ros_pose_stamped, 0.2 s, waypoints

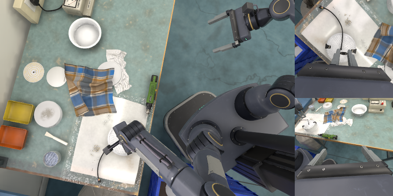R 405 -76 1027, 33 68 -66, 89 -46 -4, 110. L 276 463 899, 3 34 -94, 100 -8 1, 22. Camera 280 327 1743, 9 -7 -99, -56 -83 0
right_pose: {position: {x: 0.4053, y: -0.0759, z: 1.0270}, orientation: {x: -0.782, y: -0.466, z: -0.345, w: 0.228}}
right_gripper: {position: 0.1100}
left_pose: {position: {x: 0.2762, y: 0.4629, z: 0.8994}, orientation: {x: -0.724, y: -0.667, z: -0.130, w: 0.116}}
left_gripper: {position: 0.0221}

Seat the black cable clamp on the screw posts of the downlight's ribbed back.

right_pose: {position: {x: 0.4050, y: -0.0760, z: 1.0271}, orientation: {x: -0.782, y: -0.466, z: -0.346, w: 0.228}}
left_pose: {position: {x: 0.2642, y: 0.4541, z: 0.8867}, orientation: {x: -0.744, y: -0.646, z: -0.130, w: 0.116}}
left_gripper: {position: 0.0188}
